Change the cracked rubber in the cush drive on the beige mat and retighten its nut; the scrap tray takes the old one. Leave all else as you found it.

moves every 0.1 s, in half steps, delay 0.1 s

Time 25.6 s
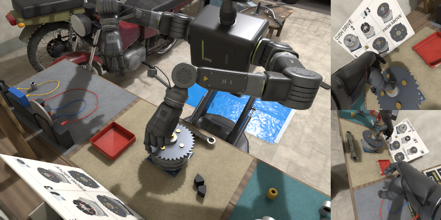C545 R458630439500600500514500401057t515511624i524583626m506583625r490540566l479539560e439613533 L495647365500600501559500580044t520493624i515411625m506457574r490460566l479461560e590602377

L518494483t496501500
L523498488t495504500
L525498495t495505500
L526500501t495507500
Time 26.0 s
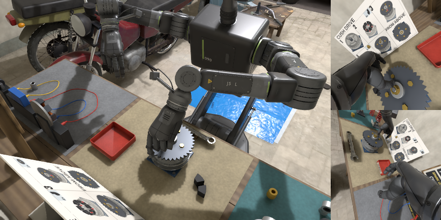C545 R458630439500600500514500401057t515511624i524583626m506583625r490540566l479539560e439612533 L498646363499600501559500581040t518489625i515411625m506457574r490460566l479461560e593602376

L527500507t495510499
L522500517t496512499
L512498523t499513499
L498498524t501509499
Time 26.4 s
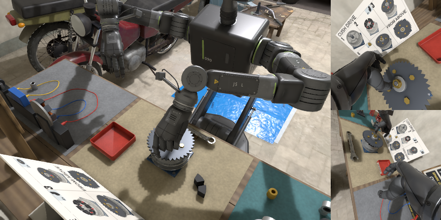C545 R459630439500600500514500401057t515511624i524583626m506583625r490540566l479539560e439612533 L502647364499600501559500581050t512498624i515411625m506457574r490460566l479461560e596602375

L488498519t502504499
L480500514t503501500
L479500508t503498500
L480498498t503495501
